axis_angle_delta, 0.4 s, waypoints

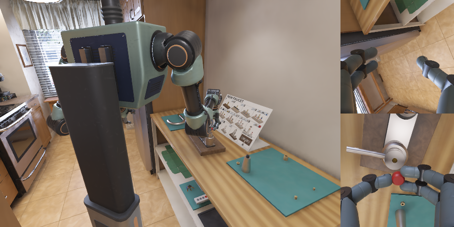R 510 -258 1005, 6 1 -100, 83 -56 4, 9, tips 0 -15 129, 12 12 131, -12 11 130. L 459 327 1035, 69 13 -72, -71 -8 -70, 60, tips 0 39 145, 12 -38 147, -12 -38 146. Base. Camera -434 -426 1498, 84 40 -37, 42 -91 -5

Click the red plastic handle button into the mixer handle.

right position: 0.9 1.5 -1.5; rotation: -0.03 0.06 1.00 1.0; gripper: 0.0; thumb: 0.0 0.2 -0.1; index: 0.0 -0.3 -0.1; middle: 0.0 -0.1 -0.1
left position: 0.0 0.0 0.0; rotation: -0.30 0.91 0.28 0.6; thumb: 0.0 0.0 0.0; index: 0.0 0.0 0.0; middle: 0.0 0.0 0.0
base: 0.0 0.0 0.0
